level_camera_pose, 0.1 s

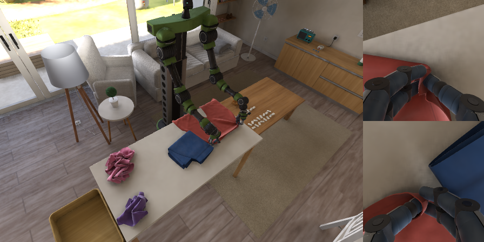R 338 1333 948, 0 100 0, -94 0 -35, 0, tips 0 -3 145, 12 3 146, -12 5 147. L 607 1333 1187, -3 100 8, 28 8 -96, 0, tips 0 7 146, 12 -5 146, -12 -5 148. Base. Camera 2140, 4 75 66, 100 -5 0
R584833487500600500406500465000t500500500i500500500m500500500 L652833547497600508528508404000t500500500i500500500m500500500 B500500500

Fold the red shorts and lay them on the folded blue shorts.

R586831488500600500406500465000t500489499i500510499m500508499 L652833547497600509528509405000t500510499i500489500m500489498
